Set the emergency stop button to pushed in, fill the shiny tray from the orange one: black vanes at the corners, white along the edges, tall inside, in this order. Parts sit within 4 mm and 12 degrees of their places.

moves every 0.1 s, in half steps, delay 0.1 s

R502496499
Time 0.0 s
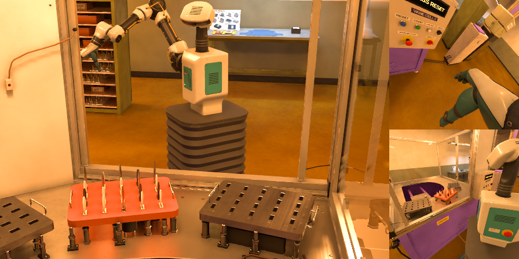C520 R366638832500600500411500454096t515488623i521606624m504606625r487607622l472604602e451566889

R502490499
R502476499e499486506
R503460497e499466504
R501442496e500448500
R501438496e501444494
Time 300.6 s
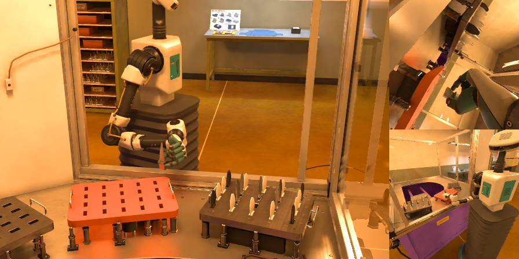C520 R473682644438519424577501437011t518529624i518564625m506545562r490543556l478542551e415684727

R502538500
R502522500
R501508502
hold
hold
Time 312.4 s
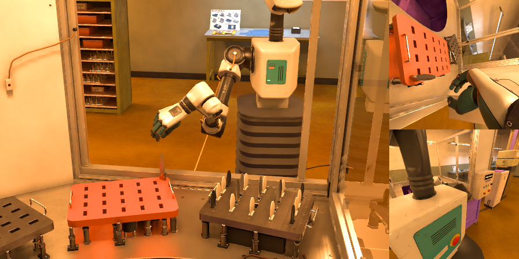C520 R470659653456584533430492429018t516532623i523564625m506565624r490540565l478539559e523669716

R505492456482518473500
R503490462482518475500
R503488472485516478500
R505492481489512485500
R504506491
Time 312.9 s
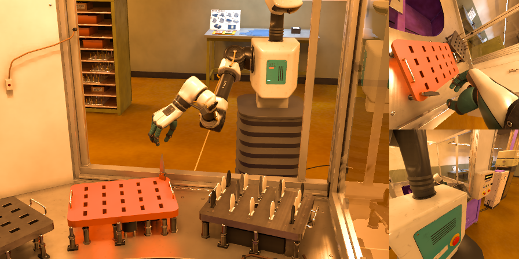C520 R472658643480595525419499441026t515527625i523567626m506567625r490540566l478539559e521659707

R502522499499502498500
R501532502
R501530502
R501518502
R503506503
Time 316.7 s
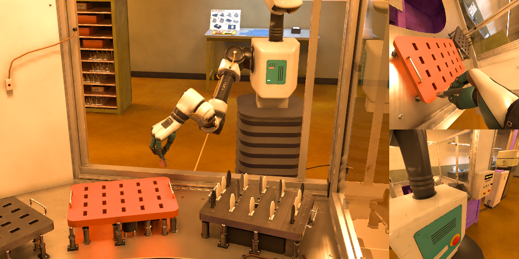C520 R472668642483596524418500443002t515539624i524555626m506557625r490541557l478541552e521662709

R503446503
R503472503r500501499
R501486502
R501494502
hold
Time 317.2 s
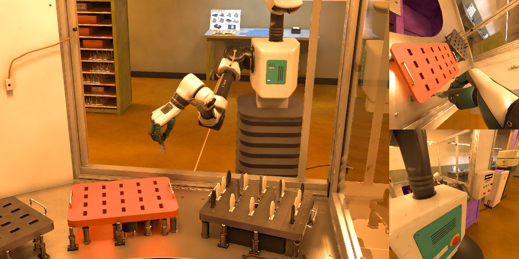C520 R471656642483596524418500443002t515539624i524555626m506557625r490542556l478542551e520656705

hold
R516496496500494500500
R528494488500484500500
R545494478500472502500
R559496471498462501500
R566498467498458500500
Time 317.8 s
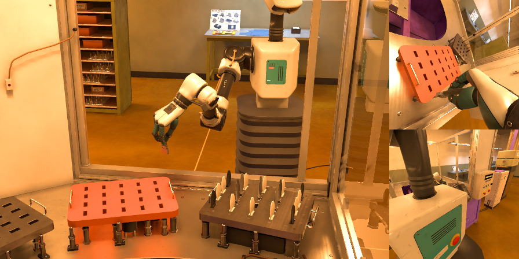C520 R475656640481596522423500436002t515539624i524555626m506557625r490542556l478542551e523657705

R568496466498456500500
R566496467498456500500
R566496467498458500500
R564496467498458500500
R566496467498458500500
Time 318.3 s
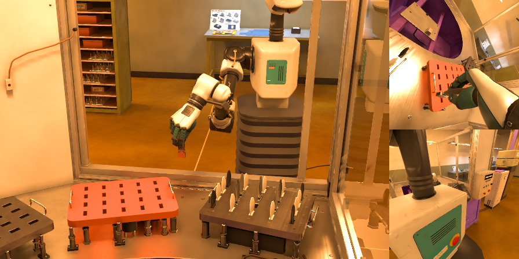C520 R491656631474596513452499413002t515539624i524555626m506557625r490542556l478542551e532660704

R564496467498458501500
R566496467498456500500
R566496467498456500500
R566496467498456500500
R564496467498458500500
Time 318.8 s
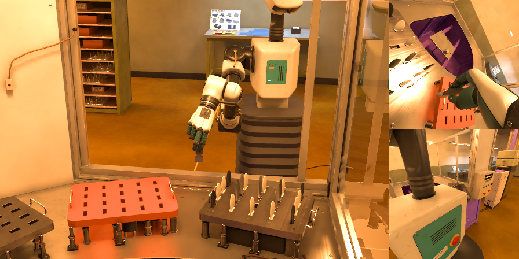C520 R506656621472596502486498401002t515539624i524555626m506557625r490542556l478542551e539660702

R564496467498458501500
R564496467498458500500
R564496467498456500500
R564494467500456500500t501513495i497491496r500501500
R566496467498458500500
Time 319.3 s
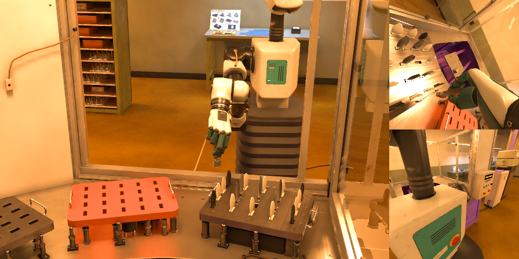C520 R522656612473596491523497403002t515539624i524555626m506557625r490542556l478542551e544657700

R564494467498458500500
R564498469498458500500
R564494467498456500500t502514495i499492497
R564496467498456500500
R562494466498456500500
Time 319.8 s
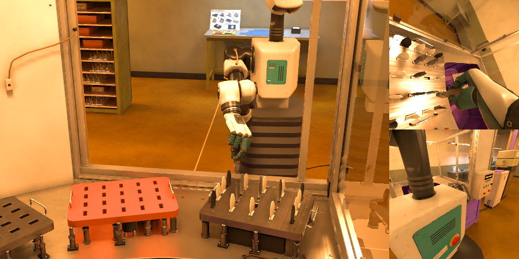C520 R537656603478596481556497417002t514539624i523554625m506556625r490543556l478542551e548651696

R562502468498458500500
R557524471498462500500
R547552477498470500500
R530578487498482500500
R514588495498492500500
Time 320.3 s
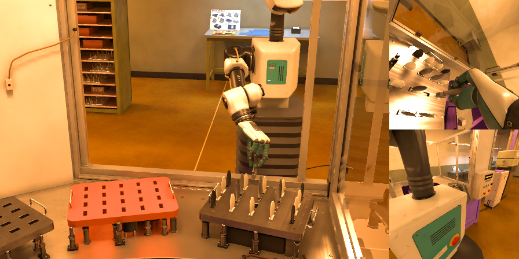C520 R551661595485595474580496440002t514539624i524554625m506556625r490543556l478542551e550643692

R503580503
R499560504
R501530502
R501510502
hold
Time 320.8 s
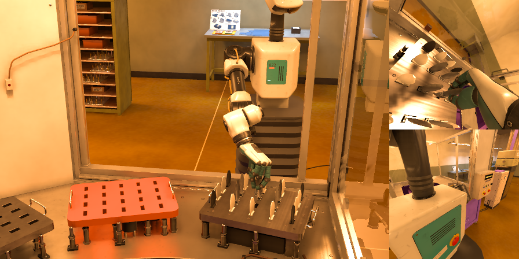C520 R553679594487595473582495443002t514539624i524554625m506556625r490543556l478542551e550648695

hold
R500504500501506496500
R497512497502512490500
R497516495502512492500
R501514496
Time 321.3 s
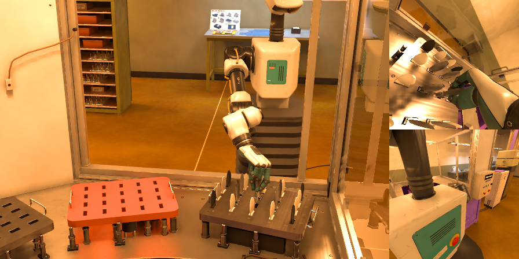C520 R552680593488596474580494440002t514539624i524554625m506556625r490543556l478542551e550649695

R504510499
R504508499
R502506500
R502504500
hold
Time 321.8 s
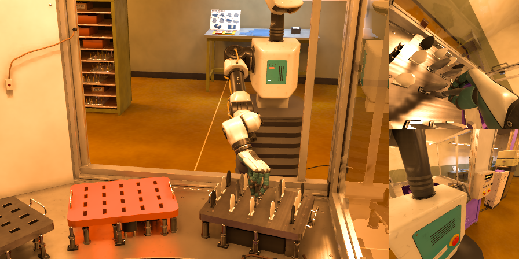C520 R552684592489596475578493438002t514539624i524554625m506556625r490543556l478542551e550649695

hold
hold
R503506505
R503516505
R503518505
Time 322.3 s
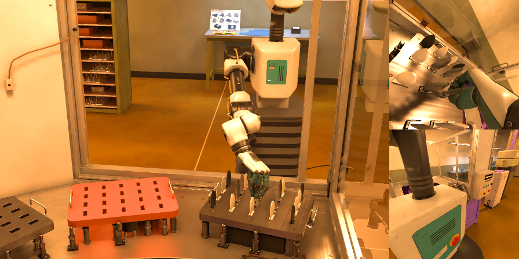C520 R552686592489596475578493438002t514539624i524554625m506556625r490543556l478542551e549649695

R501510502
R501502502
hold
hold
R504496501t502511497i498494498m500496498
Rt501504499i499498499m500499499
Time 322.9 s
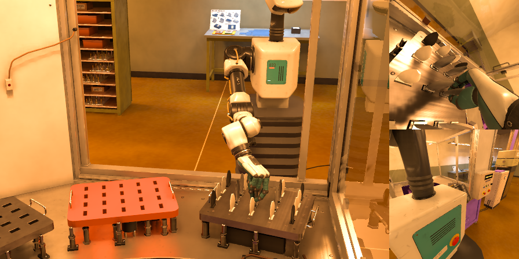C520 R552688592489596475578493438002t514539624i524554625m506556625r490543556l478542551e549650695

R504494501t500499500i500501500m500501500
R504490501t500497500i500503500m500503500
R504474501t500495500i500505500m500505500
R503456503t500488500i500512500m500511500r500499502l501498502
R503426503t501490500i500510500m500508500r500498506l500499503
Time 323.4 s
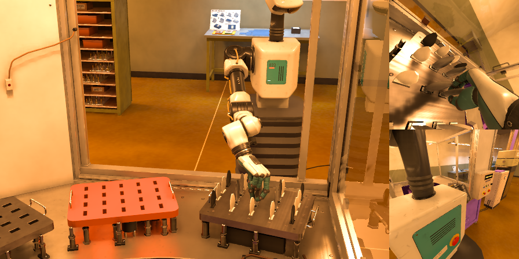C520 R552687592489596475578493438008t514536624i524558625m506560625r490543556l478542551e550649695

R499402504r500499504l501498506
R484392506r500499503l500499504
R464406514r500500502
R433436520l500500502
R406464528r500500502
